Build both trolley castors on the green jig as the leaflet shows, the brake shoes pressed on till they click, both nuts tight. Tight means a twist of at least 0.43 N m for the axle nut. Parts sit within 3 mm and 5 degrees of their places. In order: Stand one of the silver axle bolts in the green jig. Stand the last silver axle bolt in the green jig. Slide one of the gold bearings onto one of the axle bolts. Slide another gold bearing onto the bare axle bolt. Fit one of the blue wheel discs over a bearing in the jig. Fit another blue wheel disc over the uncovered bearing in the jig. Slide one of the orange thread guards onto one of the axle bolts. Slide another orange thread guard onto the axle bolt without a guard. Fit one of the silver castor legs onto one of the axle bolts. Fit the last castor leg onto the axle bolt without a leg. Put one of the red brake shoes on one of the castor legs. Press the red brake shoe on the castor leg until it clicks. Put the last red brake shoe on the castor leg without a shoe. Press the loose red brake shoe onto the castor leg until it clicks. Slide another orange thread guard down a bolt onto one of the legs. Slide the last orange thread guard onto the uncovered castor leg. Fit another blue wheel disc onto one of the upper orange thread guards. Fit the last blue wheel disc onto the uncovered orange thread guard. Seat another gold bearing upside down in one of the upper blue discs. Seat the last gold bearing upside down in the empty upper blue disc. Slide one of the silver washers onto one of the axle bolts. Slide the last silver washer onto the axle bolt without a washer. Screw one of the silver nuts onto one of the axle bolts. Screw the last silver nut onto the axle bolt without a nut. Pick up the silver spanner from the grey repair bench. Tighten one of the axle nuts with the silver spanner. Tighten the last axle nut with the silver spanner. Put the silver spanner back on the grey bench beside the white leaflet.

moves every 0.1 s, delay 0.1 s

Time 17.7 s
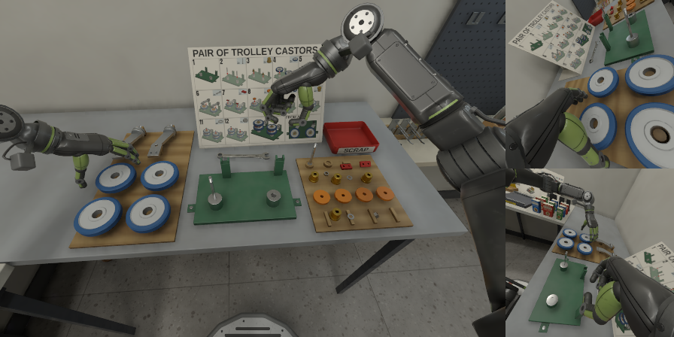C548 R519573353488595471402493519011t517529606i517565608m506544574r490540566l479539560e588558309 L405605346499600501422500438096t515519619i521387620m504387621r487386618l472389598e368563260 E500548

R545531523500496499500e499501500
R535546518500497499500
R523555511
R513556506500499500500
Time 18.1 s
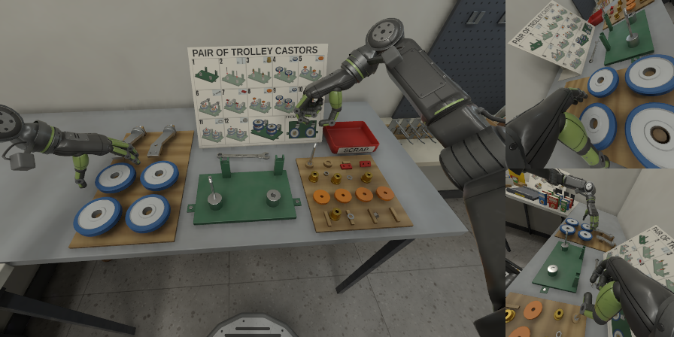C548 R538585363490595470401493514011t517529606i517565608m506544574r490540566l479539560e588559309 L405605346499600501422500438096t515519619i521387620m504387621r487386618l472389598e368563260 E500548

R506544502
R502528500
R501513499
hold
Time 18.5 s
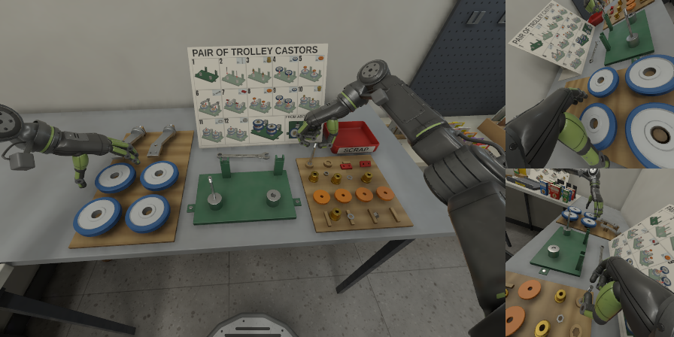C548 R541604365490595469401493513011t517529606i517565608m506544574r490540566l479539560e586567308 L405605346499600501422500438096t515519619i521387620m504387621r487386618l472389598e368563260 E500548

hold
hold
R501506499
R501514499
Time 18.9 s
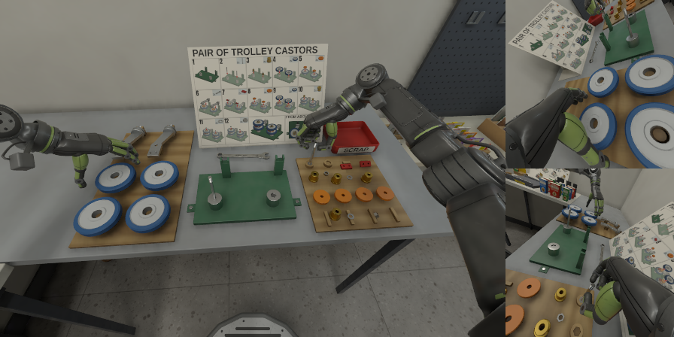C548 R541606365490595470401494513011t517529606i517565608m506544574r490540566l479539560e587568308 L405605346499600501422500438096t515519619i521387620m504387621r487386618l472389598e368563260 E500548

R501516499
R501513499
R501507498
R501502498
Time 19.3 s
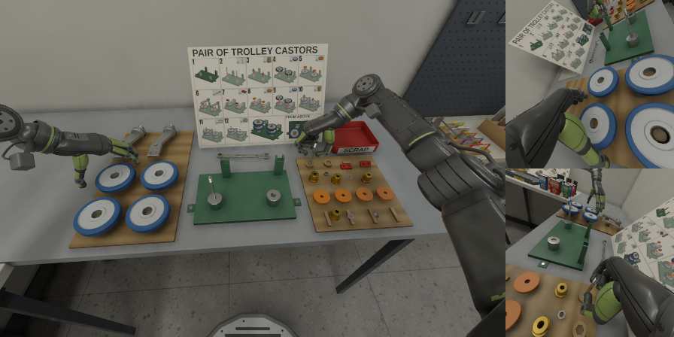C548 R541612365490595470401494513011t517529606i517565608m506544574r490540566l479539560e586571308 L405605346499600501422500438096t515519619i521387620m504387621r487386618l472389598e368563260 E500548

hold
Rt500505500i501495500
hold
Ri500495500
Ri500495500
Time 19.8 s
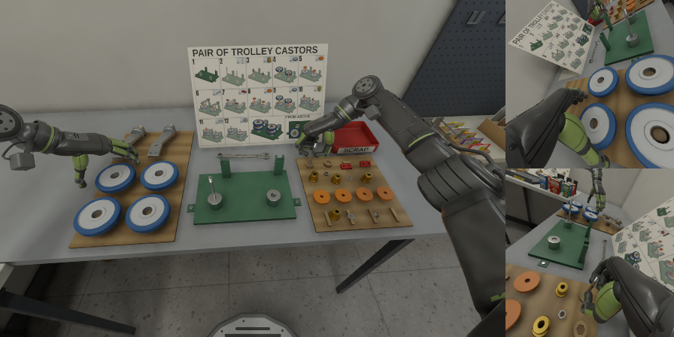C548 R542613365490595470401494513005t517532606i518562608m506544574r490540566l479539560e586571307 L405605346499600501422500438096t515519619i521387620m504387621r487386618l472389598e368563260 E500548

Rt500501500i500495500
Rt500502500i501495500
Rt500503500i501495500
Rt500503500i501495500
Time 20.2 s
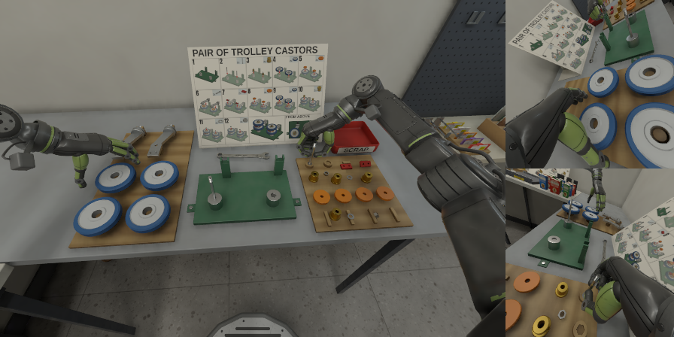C548 R542613365490595470401494513000t517535606i519556608m506544574r490540566l479539560e586571307 L405605346499600501422500438096t515519619i521387620m504387621r487386618l472389598e368563260 E500548

Rt500500499i500498499m500500499
Rt500502497i500497497m500500497r500500497l500500498
Rt501503497l501500497
Rt501505498i501496498m500500497r500500497
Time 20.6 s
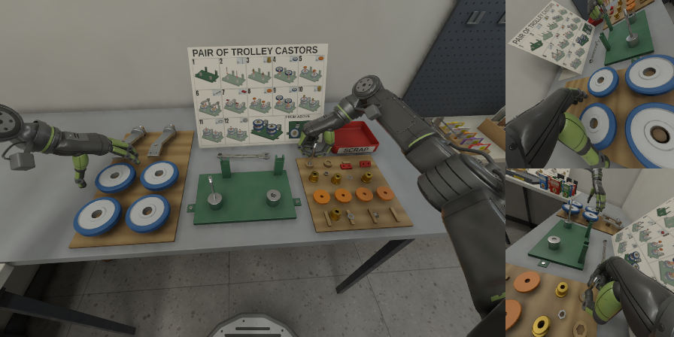C548 R542612365490595470401494513000t517535606i519554608m507544573r490540565l479539559e586571307 L405605346499600501422500438096t515519619i521387620m504387621r487386618l472389598e368563260 E500548

Rm500500497r500500497l501501497
Rm500500497r500500497
Rm500500497r500500497l500500498
R501498499m500500497r500501498l500500498
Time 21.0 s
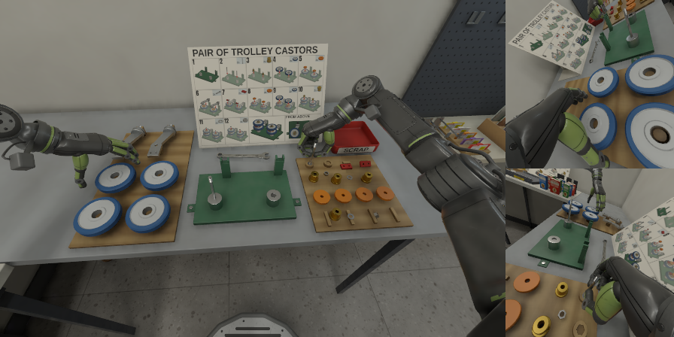C548 R542613365490595470401494513000t518535606i519554608m507544569r490540561l479539555e586571307 L405605346499600501422500438096t515519619i521387620m504387621r487386618l472389598e368563260 E500548

R501491499
R499484498m500500497r500501498l500501499
R493478491e509493497
R486477482e515496493
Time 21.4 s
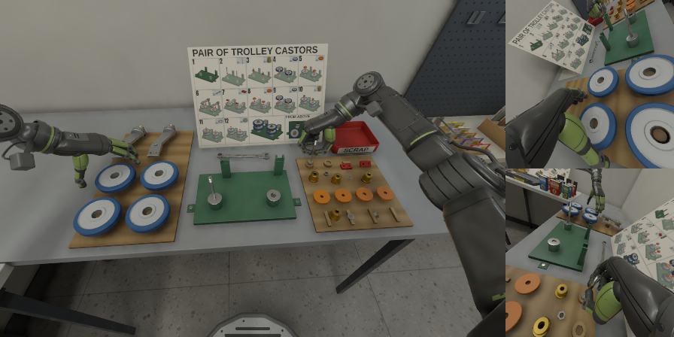C548 R541609365490595470401494513000t518535606i519554608m507544566r490541559l479540553e586570308 L405605346499600501422500438096t515519619i521387620m504387621r487386618l472389598e368563260 E500548

R476482470m500501500r500501499l500501499e519502489
R467489460500500500500e518509487
R462493456
R462494457
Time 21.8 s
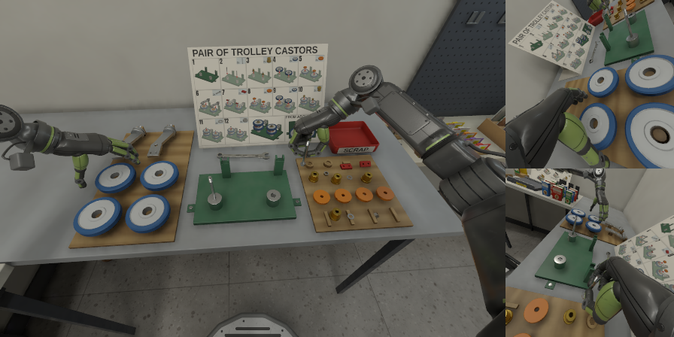C548 R531602353491595470401494512000t518535606i519554608m507545565r490541558l478541552e594571303 L405605346499600501422500438096t515519619i521387620m504387621r487386618l472389598e368563260 E500548

R464495458
R467496462
R476501472
R487505484
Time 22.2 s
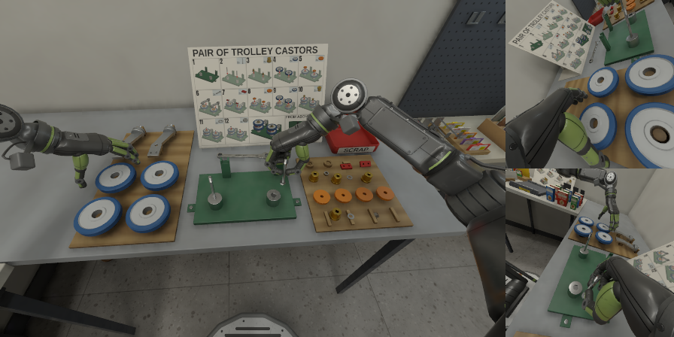C548 R515600336491595470401494513000t518535606i519554608m507545565r490542557l478541552e596574301 L405605346499600501422500438096t515519619i521387620m504387621r487386618l472389598e368563260 E500548

R495505493
R499504497
R501502499
R502501499
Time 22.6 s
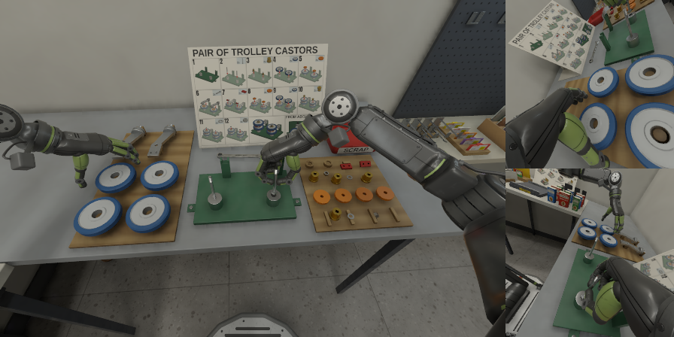C548 R511602332490595470401494513000t518535606i519554608m507545565r490542557l478541552e596576300 L405605346499600501422500438096t515519619i521387620m504387621r487386618l472389598e368563260 E500548

hold
R501500499
hold
hold
hold
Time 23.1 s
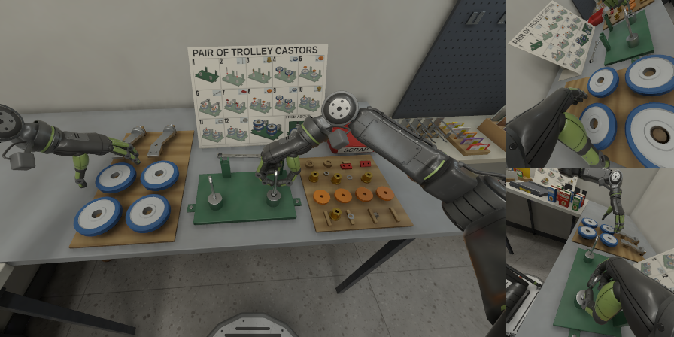C548 R511603332490595470401494513000t518535606i519554608m507545565r490542557l478541552e596576300 L405605346499600501422500438096t515519619i521387620m504387621r487386618l472389598e368563260 E500548

R501500499
R501502500500501501500
R501504500
R501504499
R500503499
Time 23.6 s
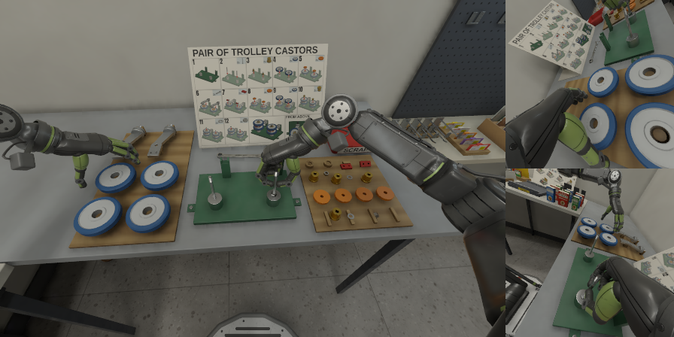C548 R511604332489595470401493513000t518535606i519554608m507545565r490542557l478541552e596577299 L405605346499600501422500438096t515519619i521387620m504387621r487386618l472389598e368563260 E500548

R501503499
R501502499
hold
hold
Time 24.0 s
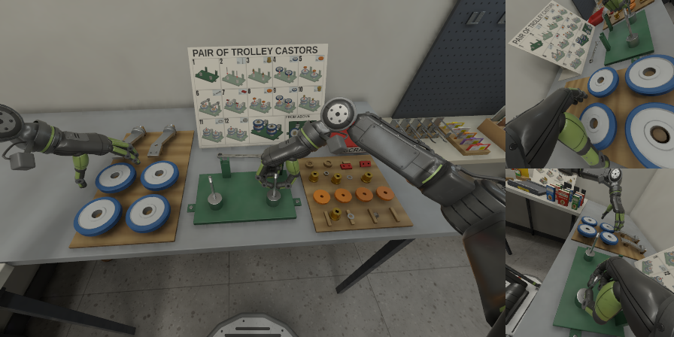C548 R511606332489595470401493514000t518535606i519554608m507545565r490542557l478541552e596578299 L405605346499600501422500438096t515519619i521387620m504387621r487386618l472389598e368563260 E500548

Rt500503499i500497498r500501500
Rt500501500i500499500r500501500
Rt500499500i500501500r500499500
Rt500497500i500503500r500499500
Rt500495500i500505500
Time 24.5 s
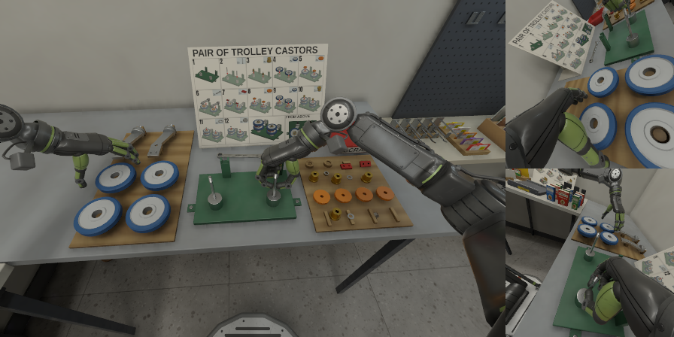C548 R511606332489595470401493513000t517535607i519555609m507545565r490542557l478541552e596578299 L405605346499600501422500438096t515519619i521387620m504387621r487386618l472389598e368563260 E500548

Rt500492500i499510499m500499504r500500503l500499503
Rt500497500m500500506r500500504
Rm500500506r500499503
R501497499m500499505r500500502l500500502
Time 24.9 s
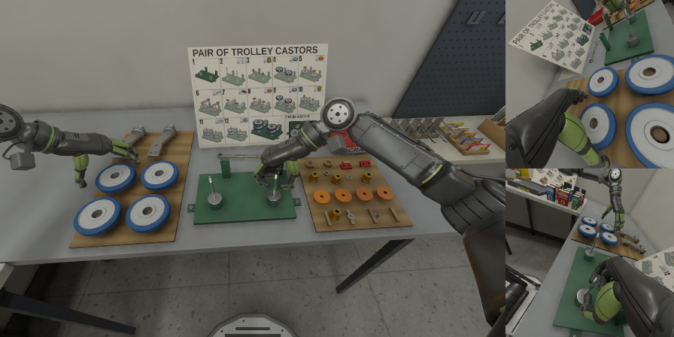C548 R511606332489595470401493513011t517528606i518564607m507544568r490541560l478540554e596578299 L405605346499600501422500438096t515519619i521387620m504387621r487386618l472389598e368563260 E500548

R501488499r500500502e501492503
R501477499m500500502l500500502
R501469499r499500502
R500464499r499500502l500500502
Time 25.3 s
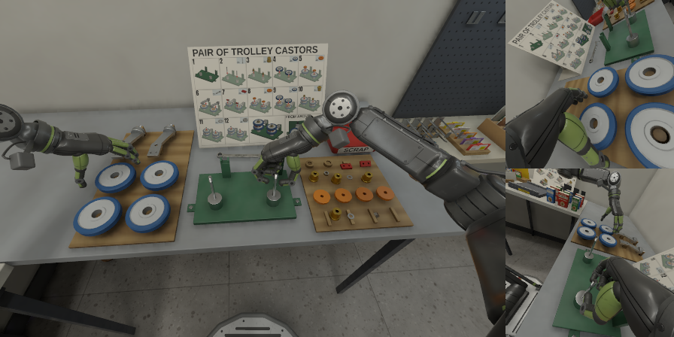C548 R511601332489595470401493513010t517529606i518565607m507543573r491541563l478540557e597575300 L405605346499600501422500438096t515519619i521387620m504387621r487386618l472389598e368563260 E500548

R501467499r500500502
R501475499r500500502l501500501
R501486499
Rr500499501l501499501
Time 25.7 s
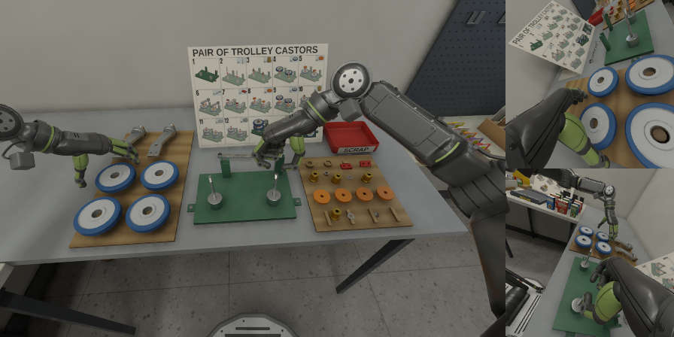C548 R511588332489595470401493513011t517529606i518565607m507544574r490541565l478540558e596569303 L405605346499600501422500438096t515519619i521387620m504387621r487386618l472389598e369563260 E500548

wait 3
Ri500500501
Rt500497504i499504506m499500504
Rt501487514i500516515m499502521
Rt502472517i501531516m498523542
